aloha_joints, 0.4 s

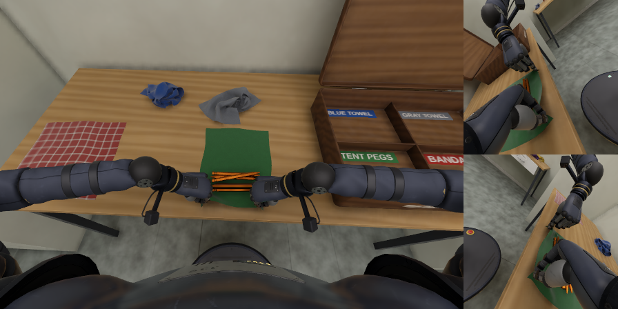R joints 53 56 -93 130 56 -40 -8, 302 -88 33, 0 3 -100, 11 99 3, 0, tips 14 37 125, 18 48 125, 6 44 64, -10 41 58, -21 40 52. L joints 51 56 -90 127 63 -41 -16, 313 91 32, 1 -3 -100, -8 100 -3, 0, tips 14 -40 126, 16 -53 126, 7 -44 64, -10 -41 58, -21 -40 52. Torso joints 723. Base. Head 0 58. Camera 119 0 620, 53 0 -85, 0 -100 0
[0.893, 0.984, -1.568, 2.223, 1.099, -0.707, -0.282, 0.00, 0.014, -0.040, 0.126, 0.016, -0.053, 0.126, 0.007, -0.044, 0.064, -0.010, -0.041, 0.058, -0.021, -0.040, 0.052, 0.917, 0.985, -1.628, 2.264, 0.986, -0.692, -0.142, 0.00, 0.014, 0.037, 0.125, 0.018, 0.048, 0.125, 0.006, 0.044, 0.064, -0.010, 0.041, 0.058, -0.021, 0.040, 0.052, 0.723, 0.000, 0.000, 0.000, 0.000, 1.011]

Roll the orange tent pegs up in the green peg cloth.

[0.899, 0.986, -1.564, 2.228, 1.106, -0.714, -0.280, 0.00, 0.016, -0.054, 0.121, 0.018, -0.039, 0.121, 0.007, -0.045, 0.063, -0.010, -0.042, 0.056, -0.021, -0.041, 0.052, 0.923, 0.988, -1.624, 2.271, 0.993, -0.698, -0.141, 0.00, 0.016, 0.051, 0.121, 0.019, 0.039, 0.121, 0.006, 0.045, 0.063, -0.010, 0.042, 0.056, -0.021, 0.041, 0.051, 0.724, 0.000, 0.000, -0.001, -0.001, 1.011]
